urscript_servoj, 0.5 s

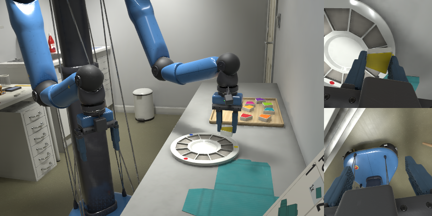R joints -12 4 110 0 -113 12, 439 -142 87, 0 0 -100, 0 -100 0, 94. L joints 8 20 86 0 -106 118, 549 281 76, 0 0 -100, 81 58 0, 40. Torso joints 735. Camera 1193 -393 474, -80 51 -32, 55 83 -6
servoj([-0.2024, 0.0615, 1.9144, 0.0005, -1.9751, 0.2037]) # right
rq_move(0) # right
servoj([0.1388, 0.3462, 1.4933, 0.0012, -1.8414, 2.0533]) # left
rq_move(146) # left
set_torso([0.735])

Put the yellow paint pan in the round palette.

servoj([0.1067, 0.3770, 1.4215, 0.0044, -1.7998, 2.2456]) # left
rq_move(160) # left
